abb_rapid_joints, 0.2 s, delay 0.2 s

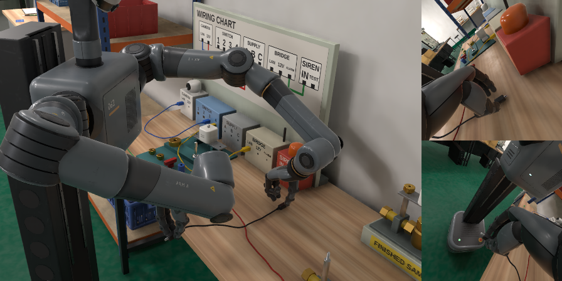R joints 100 88 -120 122 -48 72 60, 314 -193 122, 0 0 -100, -85 52 0, 7, tips 17 35 123, 25 59 124, 6 58 124, -13 42 57. L joints 92 28 -114 53 -62 99 -2, 544 126 37, 2 3 -100, 80 -59 0, 24, tips 17 -26 124, 25 -67 125, 6 -67 125, -13 -40 66. Torso joints 593. Base. Camera 554 -944 747, -18 87 -45, 98 21 2
T_ROB_R: MoveAbsJ [99.6,88.5,-119.8,121.7,-47.7,72.1,60.3], vmax, fine, tool0;
T_ROB_R: g_MoveTo 7.2;
T_ROB_R: Set_thumb [16.5,34.6,122.8];
T_ROB_R: Set_index [24.6,58.6,124.0];
T_ROB_R: Set_middle [5.6,57.9,124.0];
T_ROB_R: Set_ring [-13.5,42.3,57.0];
T_ROB_L: MoveAbsJ [91.8,28.1,-114.4,53.5,-62.1,98.7,-1.6], vmax, fine, tool0;
T_ROB_L: g_MoveTo 24.0;
T_ROB_L: Set_thumb [16.7,-26.4,123.7];
T_ROB_L: Set_index [25.3,-67.0,124.8];
T_ROB_L: Set_middle [5.6,-66.7,124.6];
T_ROB_L: Set_ring [-13.1,-40.1,66.5];
Set_torso [593.5];
Set_base [0.0,0.0,0.0];

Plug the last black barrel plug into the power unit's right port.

T_ROB_R: g_MoveTo 0.0;
T_ROB_R: Set_thumb [19.4,57.5,113.6];
T_ROB_R: Set_index [23.5,46.3,119.4];
T_ROB_R: Set_middle [5.6,46.6,118.5];
T_ROB_R: Set_ring [-13.3,41.5,57.4];
T_ROB_L: MoveAbsJ [89.6,26.2,-114.9,50.9,-62.9,97.4,-2.3], vmax, fine, tool0;
T_ROB_L: g_MoveTo 24.4;
T_ROB_L: Set_thumb [16.6,-26.6,123.7];
T_ROB_L: Set_index [25.2,-67.8,124.7];
T_ROB_L: Set_middle [5.6,-67.1,124.7];
T_ROB_L: Set_ring [-13.3,-40.4,65.9];
